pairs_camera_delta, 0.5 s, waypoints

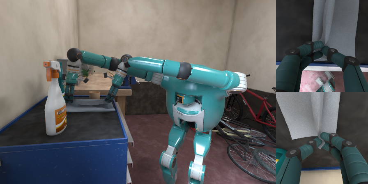R -363 41 835, -18 97 18, 21 21 -95, 0, tips 0 -8 146, 12 5 147, -12 5 147. L -164 41 867, -45 89 8, -22 -20 95, 0, tips 0 7 144, 12 -6 145, -12 -5 143. Camera 289, 5 -98 -20

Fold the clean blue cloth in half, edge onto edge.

R: position x=-1 y=+2 z=+5 rotation rx=+0.0 ry=+0.1 rz=-0.1 thumb thumb_x=+0 thumb_y=+6 thumb_z=-2 index index_x=+0 index_y=-5 index_z=-2 middle middle_x=+0 middle_y=-5 middle_z=-2 | L: position x=-1 y=+2 z=+5 rotation rx=+0.1 ry=+0.1 rz=+0.0 thumb thumb_x=+0 thumb_y=-4 thumb_z=-2 index index_x=+0 index_y=+4 index_z=-2 middle middle_x=+0 middle_y=+5 middle_z=-2
